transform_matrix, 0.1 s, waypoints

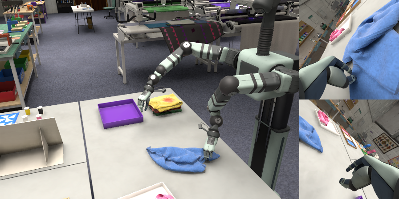R 654 -246 163, 17 12 -98, 79 57 21, 13, tips 13 21 104, 13 58 106, 5 36 63, -8 33 56. L 432 135 22, 0 0 -100, -71 -71 0, 0, tips 13 -32 103, 14 -45 104, 6 -37 53, -8 -36 47. Base. Camera 1043 1065 893, -28 -86 -44, -95 32 -3
right matrix: -0.587 0.791 0.171 0.654 0.810 0.574 0.122 -0.246 -0.002 0.210 -0.978 0.163; gripper: 0.013; thumb: 0.013 0.021 0.104; index: 0.013 0.058 0.106; middle: 0.005 0.036 0.063; ring: -0.008 0.033 0.056
left matrix: 0.706 -0.708 0.000 0.432 -0.708 -0.706 0.005 0.135 -0.004 -0.003 -1.000 0.022; gripper: 0.000; thumb: 0.013 -0.032 0.103; index: 0.014 -0.045 0.104; middle: 0.006 -0.037 0.053; ring: -0.008 -0.036 0.047
base: 0.000 0.000 0.000

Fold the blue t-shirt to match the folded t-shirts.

right matrix: -0.581 0.795 0.176 0.654 0.814 0.569 0.118 -0.245 -0.006 0.211 -0.977 0.163; index: 0.012 0.058 0.105; middle: 0.005 0.036 0.062
left matrix: 0.707 -0.707 0.000 0.432 -0.707 -0.707 0.005 0.134 -0.004 -0.004 -1.000 0.044; thumb: 0.014 -0.043 0.099; index: 0.016 -0.036 0.100
